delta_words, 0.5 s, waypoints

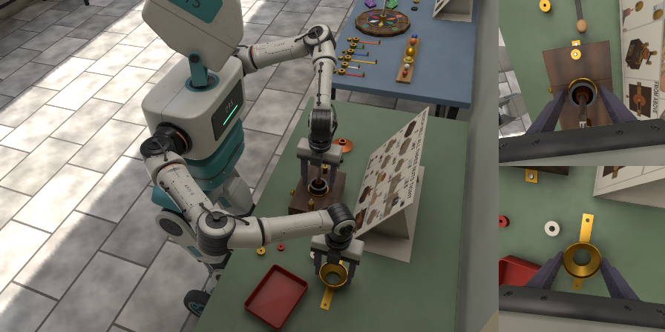R 151 1057 599, 0 100 0, 92 0 -39, 79. L 139 985 885, 0 100 0, 92 0 -39, 76. Base. Camera 1093, -6 71 71, 100 8 0

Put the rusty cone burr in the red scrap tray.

R right 0 tipaway 0 open 17 L right 0 tipaway 0 close 33 B500500500
